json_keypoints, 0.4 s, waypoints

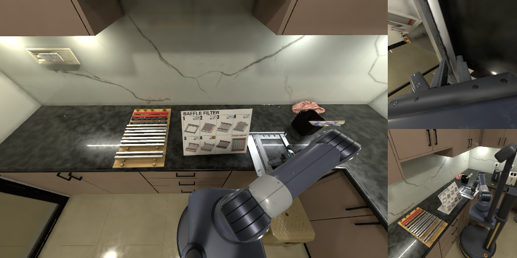R 345 -321 27, -1 81 -59, 1 -59 -81, 21. Base. Head 0 52. Camera 16 151 787, 62 0 -78, 0 -100 0
{"arm": {"points": [345.9, -418.3, 97.2, 344.3, -309.1, 43.6, 344.7, -333.2, 10.2]}, "base": [0.0, 0.0, 0.000], "head": [0.000, 0.899]}

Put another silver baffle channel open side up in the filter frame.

{"arm": {"points": [344.9, -412.5, 112.3, 343.4, -312.9, 42.3, 343.7, -341.9, 13.2]}, "base": [0.2, 0.0, 0.000], "head": [-0.001, 0.898]}
